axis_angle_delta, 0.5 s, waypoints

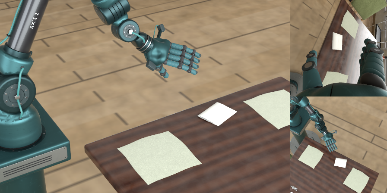R 577 -87 929, 71 -24 -66, 29 -76 59, 126, tips 0 -74 145, 35 74 147, 12 74 147, -12 74 147, -35 74 147. Camera -293 -1259 1730, 45 72 -53, 85 -53 1

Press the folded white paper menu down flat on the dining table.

position: -0.3 0.2 0.2; rotation: 0.77 0.63 0.04 0.4; thumb: 0.0 -0.2 -0.1; index: 0.0 0.0 0.0; middle: 0.0 -0.1 0.0; ring: 0.0 0.0 0.0; little: 0.0 0.0 0.0
